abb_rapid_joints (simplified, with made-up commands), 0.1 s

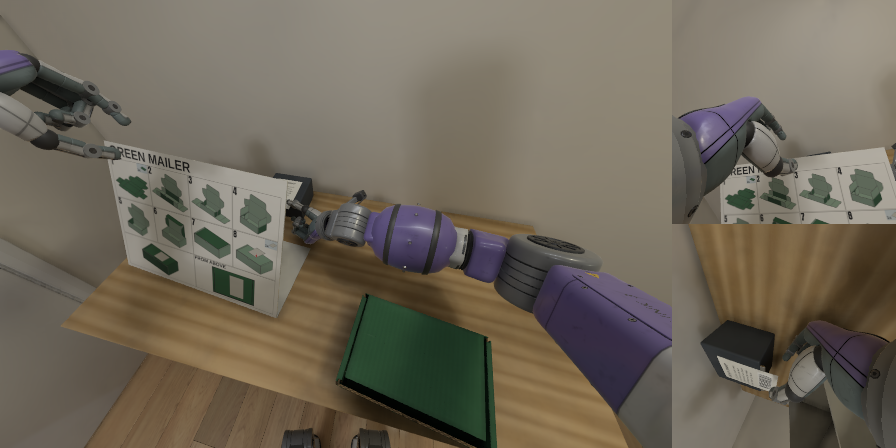R joints 81 23 -84 91 34 -33 -150, 572 114 872, 62 79 0, 0 0 -100, 31, tips 15 15 125, 15 79 126, 6 44 75, -10 40 66. L joints 78 111 -45 132 96 -22 34, 444 294 1160, 39 -42 -82, -90 1 -44, 22, tips 15 -21 124, 15 -72 125, 7 -44 75, -10 -40 66. Torso joints 431. Base. Head 0 50. Camera 164 0 1309, 64 0 -76, 0 -100 0
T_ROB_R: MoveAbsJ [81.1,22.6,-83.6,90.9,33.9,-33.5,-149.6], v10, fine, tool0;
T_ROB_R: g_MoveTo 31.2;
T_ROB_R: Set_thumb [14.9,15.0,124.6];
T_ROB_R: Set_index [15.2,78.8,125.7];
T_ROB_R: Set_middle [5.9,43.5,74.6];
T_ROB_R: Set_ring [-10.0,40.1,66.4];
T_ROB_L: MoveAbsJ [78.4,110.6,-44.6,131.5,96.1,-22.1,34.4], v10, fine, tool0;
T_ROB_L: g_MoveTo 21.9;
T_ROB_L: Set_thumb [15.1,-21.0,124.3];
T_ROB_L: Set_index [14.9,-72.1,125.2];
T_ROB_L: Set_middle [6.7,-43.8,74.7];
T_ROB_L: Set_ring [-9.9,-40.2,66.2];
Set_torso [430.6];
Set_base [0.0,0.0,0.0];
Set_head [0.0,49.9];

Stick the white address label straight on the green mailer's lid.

T_ROB_R: MoveAbsJ [82.0,21.8,-84.5,89.1,35.6,-32.2,-151.0], v80, fine, tool0;
T_ROB_R: g_MoveTo 19.8;
T_ROB_R: Set_thumb [14.9,22.9,124.6];
T_ROB_R: Set_index [15.2,71.3,125.6];
T_ROB_R: Set_middle [5.9,43.5,74.5];
T_ROB_R: Set_ring [-10.1,40.1,66.3];
T_ROB_L: Set_thumb [15.2,-20.8,124.3];
T_ROB_L: Set_index [14.5,-72.5,125.5];
T_ROB_L: Set_middle [6.6,-43.8,74.7];
T_ROB_L: Set_ring [-9.9,-40.2,66.9];
Set_base [-0.3,-0.1,0.0];
